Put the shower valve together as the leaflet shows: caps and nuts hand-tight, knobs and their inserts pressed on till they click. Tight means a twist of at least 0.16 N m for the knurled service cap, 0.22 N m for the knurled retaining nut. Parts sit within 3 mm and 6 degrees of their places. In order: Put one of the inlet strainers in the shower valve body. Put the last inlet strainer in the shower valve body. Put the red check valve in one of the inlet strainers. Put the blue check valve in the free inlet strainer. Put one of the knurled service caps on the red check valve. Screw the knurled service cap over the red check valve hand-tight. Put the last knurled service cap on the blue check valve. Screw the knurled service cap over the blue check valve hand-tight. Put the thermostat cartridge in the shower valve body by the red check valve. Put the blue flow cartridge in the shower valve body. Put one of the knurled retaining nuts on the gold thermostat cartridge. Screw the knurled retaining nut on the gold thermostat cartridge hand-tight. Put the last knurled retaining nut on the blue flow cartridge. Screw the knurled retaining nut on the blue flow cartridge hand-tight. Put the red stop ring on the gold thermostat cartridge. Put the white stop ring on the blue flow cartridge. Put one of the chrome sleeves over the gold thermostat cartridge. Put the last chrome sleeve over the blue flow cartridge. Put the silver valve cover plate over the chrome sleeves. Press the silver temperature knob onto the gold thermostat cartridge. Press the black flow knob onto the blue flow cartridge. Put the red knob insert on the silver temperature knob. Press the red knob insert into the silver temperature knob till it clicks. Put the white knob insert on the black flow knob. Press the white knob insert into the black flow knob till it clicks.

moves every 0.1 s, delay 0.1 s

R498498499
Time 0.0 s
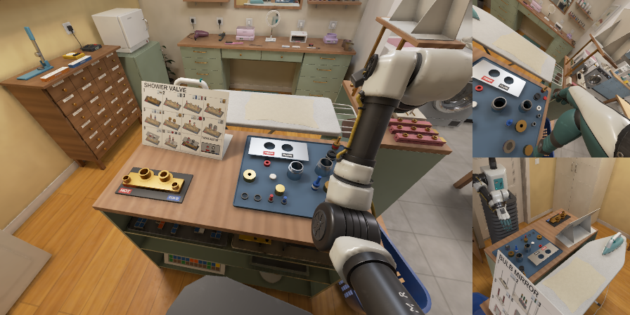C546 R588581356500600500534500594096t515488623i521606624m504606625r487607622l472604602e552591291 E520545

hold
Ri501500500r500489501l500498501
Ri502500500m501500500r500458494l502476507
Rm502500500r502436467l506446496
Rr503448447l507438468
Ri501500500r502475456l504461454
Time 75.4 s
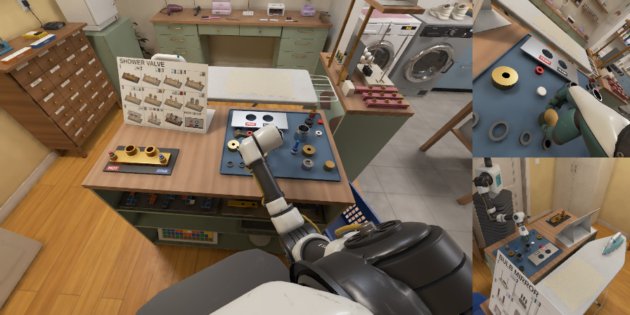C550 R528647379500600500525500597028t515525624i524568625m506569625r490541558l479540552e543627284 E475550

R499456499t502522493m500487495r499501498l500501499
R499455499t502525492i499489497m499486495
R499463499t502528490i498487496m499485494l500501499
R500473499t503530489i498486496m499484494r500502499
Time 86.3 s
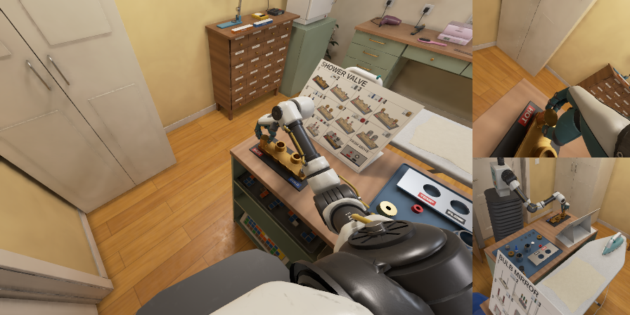C550 R531641394500600500444500583027t514525624i525567625m506567625r490540561l479540554e563614300 E475550

R499498498500558500500t505530490i497484495r500500497l500500498
R499498499500560499500
R498498499500561499500
R498498498500562499500r500501498l500501499
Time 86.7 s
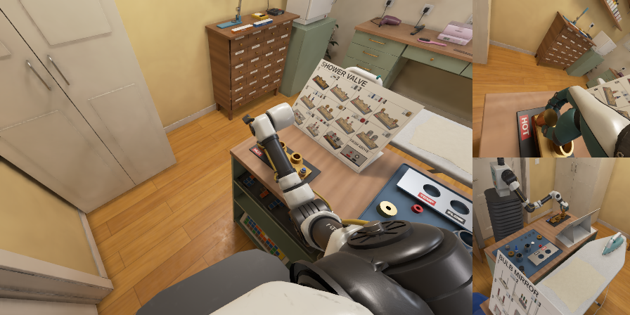C550 R531641394499600500521500598027t515524624i525567625m506566625r490540558l479540552e544621297 E475550

R498498499500562499500
R498498499499563499500
R498498499499562499500t505530489r499501499l500501499
R498498499499560499500
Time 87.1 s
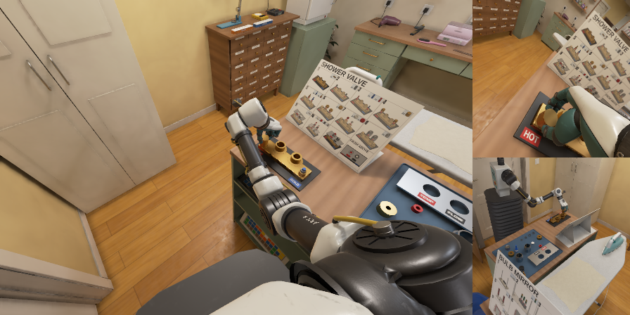C550 R531642394499600501591500541027t514524624i525567625m506566625r490541556l478541551e526614305 E475550

R498498499499556499500
R498498499500548500500r500502499
R498498499500539500500
R498498500499535500500
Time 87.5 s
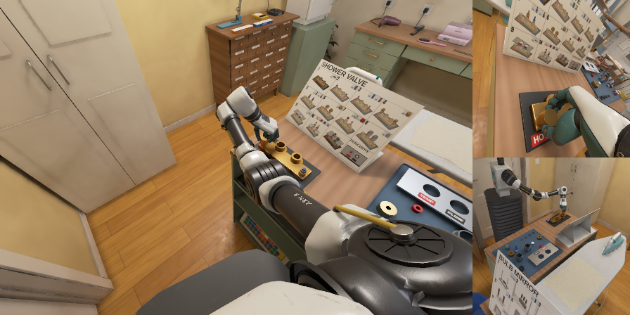C550 R531642394500600501599500486027t514525624i525567625m505567625r490543556l478542551e519598318 E475550

R498498499499529500500
R498498499499517501500
hold
R499498499500501501500
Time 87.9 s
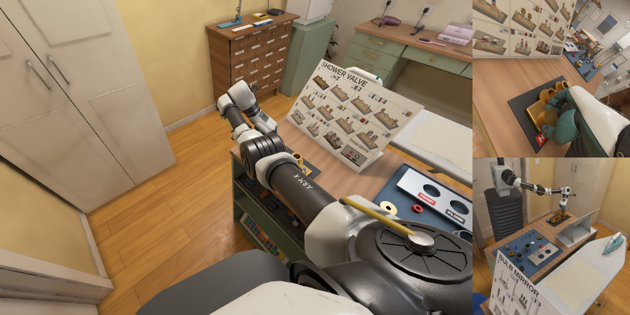C550 R531642394500600500592500460027t514525624i525567625m505567625r490543556l478541551e517587325 E475550

hold
hold
Rt505525492i497486496m500487495
R498498499500499500500t502511497i499494498m500494498
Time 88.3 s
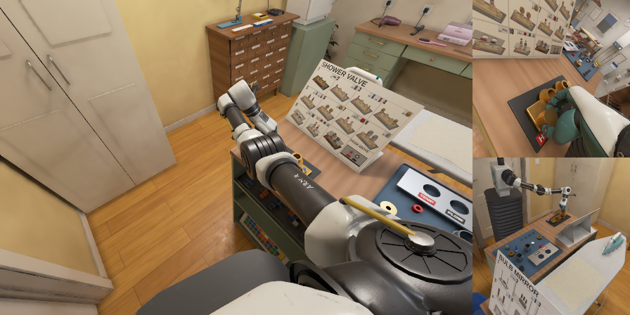C550 R531642394500600501592500460027t514525624i525567625m505567625r490543556l478541551e517587325 E475550

Rt500499500i500501500m500501500
R499498500499496501500t500497500i500503500m500503500
R499498500499486501500t500495500i500504500m500504500
R499498499499474500500t500491500i500509500m500509500r500498504l500500502
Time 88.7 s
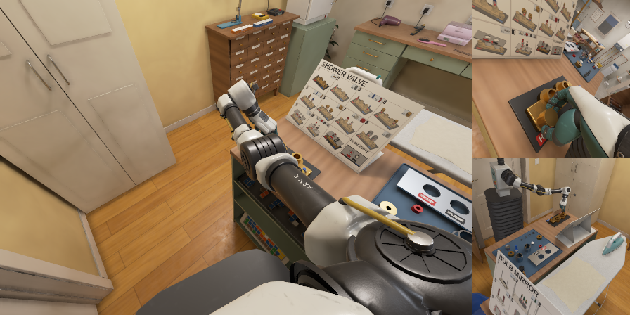C550 R531642395500600500594500467033t514522624i525570625m505571626r490543556l478541551e517590323 E475550

R499498497500467500500t500494500i499507500m501509499l500499503
R499498497500461500500r500498507l501498506
R499498497500453500500m501501500r500500504
R499499498500447500500t501500500r500500503l500500503
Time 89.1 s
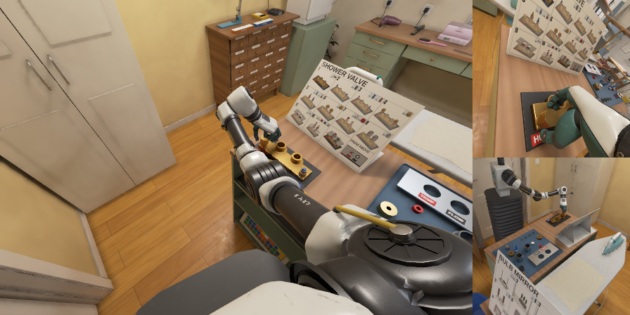C550 R531642394500600500598500518047t514516624i524577625m506579625r490541562l479540556e522607311 E475550

R500498498501443500500m500498500r500500502l500500502
R500498499501442500500r500500502l500500502
R500498499501441500500r500500502
R500498499500441500500r500500502
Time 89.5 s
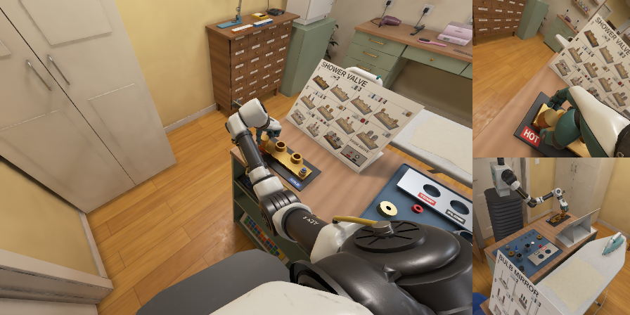C550 R531642394500600500556500583046t515516624i524577625m506577625r490541564l478540558e534619299 E475550

R500498499500441500500l500500501
R500498499500440500500r500499501
R499498499500440501500
R499497498500441501500
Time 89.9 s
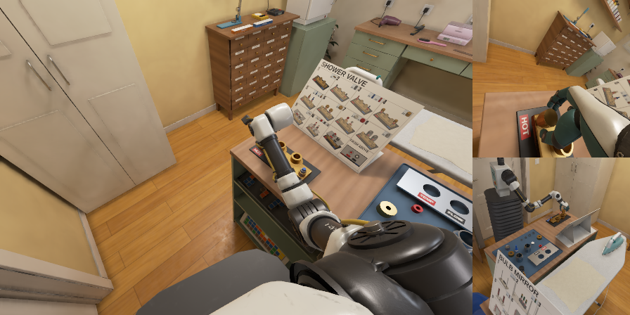C550 R531642394501600500480500598046t515516624i524577625m506577625r490540566l478540559e554619297 E475550

R499497499500442501500
R500498499500444501500
R500497500499445501500
R500497500499446501500
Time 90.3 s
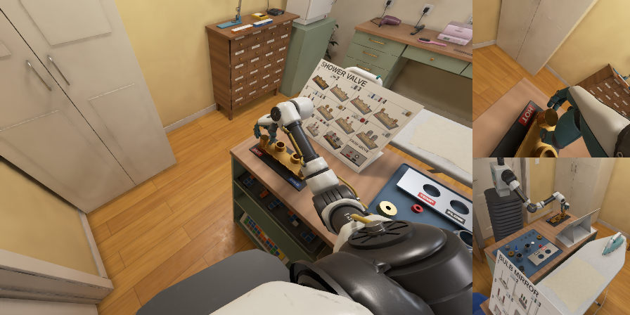C550 R531642394502600501417501556046t515516624i524577625m506577625r490540566l478540559e564609306 E475550

R499497500499449502500
R500497499500451501500i500499500m500499500
R499496498500462501500t500511500i500488500m500489500
R498496498500479501500
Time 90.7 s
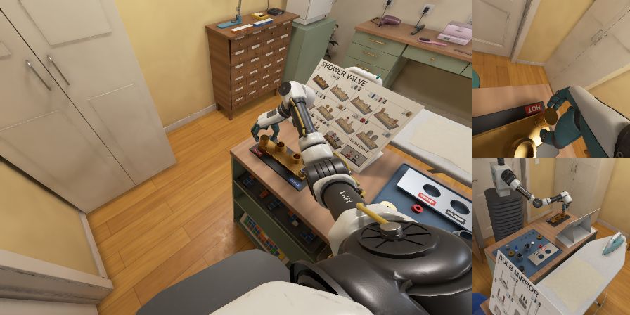C550 R531642394500600501400500496042t515518624i524575626m506575625r490540566l478540559e555598319 E475550

R499497498500493500500t500511500i500488500m500488500
R500498498t500497500i500499499m500495500
R500498498500499499500t500505499i499495499m500498499
Rt501518496i498490497m500493497r500500498l501500498
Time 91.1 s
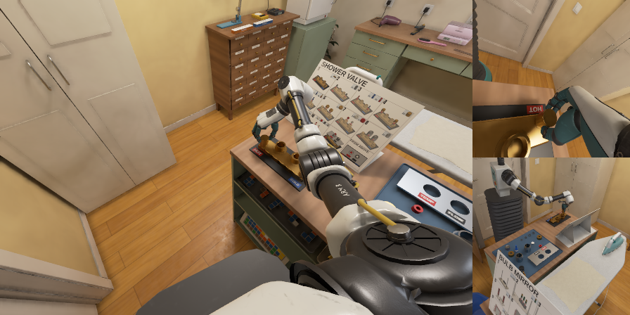C550 R531641394500600501401500489031t515522624i524568626m506567626r490540566l478540559e554596321 E475550

R501499499500510500500t503530491i498484496m500488495r500500497
R501499498500528500500t503531489i498483494m500487494l501500497
R501498498500541500500t504531489i498481494m499485494r500500497
R500498497500549500500r500500497l500500498
